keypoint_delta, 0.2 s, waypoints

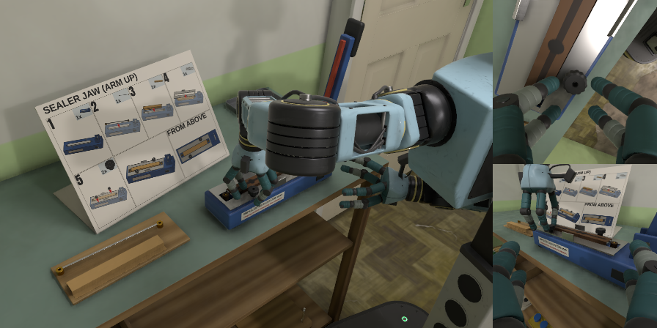R 259 665 802, -98 1 18, 18 -1 98, 112, tips 19 -66 131, 19 66 131, -19 66 131, -19 -66 131. L 35 671 756, 0 100 0, 92 0 -39, 32, tips 18 24 132, 19 -24 131, -19 -24 131, -19 24 131. Base. Camera 757, 2 62 79, 100 -4 0

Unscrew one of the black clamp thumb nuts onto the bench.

R500500500t500500500i500500500m500500500r500500500 L494501505486499481515499520t500500500i500500500m500501499r500500500 B500500500
